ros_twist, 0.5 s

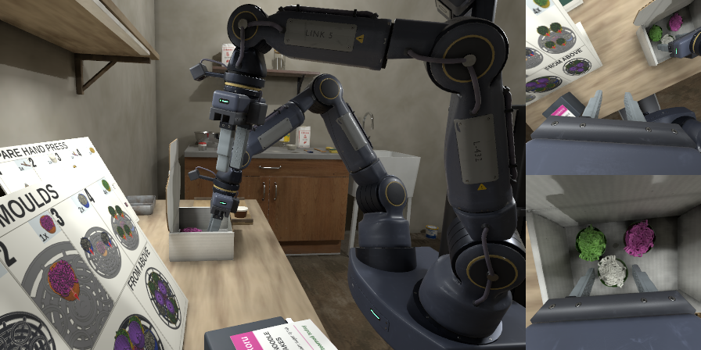R 545 -158 30, 26 1 -96, 4 -100 0, 67. L 503 111 262, 15 -9 -99, -50 -87 0, 40. Base. Camera 515 718 346, -11 -98 -17, -99 11 3

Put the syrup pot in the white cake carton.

right_twist: {linear: {x: -0.007, y: -0.016, z: 0.137}, angular: {x: 0.00, y: 0.00, z: 0.00}}
right_gripper: {position: 0.067}
left_twist: {linear: {x: 0.000, y: 0.000, z: 0.000}, angular: {x: 0.00, y: 0.00, z: 0.00}}
left_gripper: {position: 0.040}
cmd_vel: {linear: {x: 0.000, y: 0.000}, angular: {z: 0.000}}
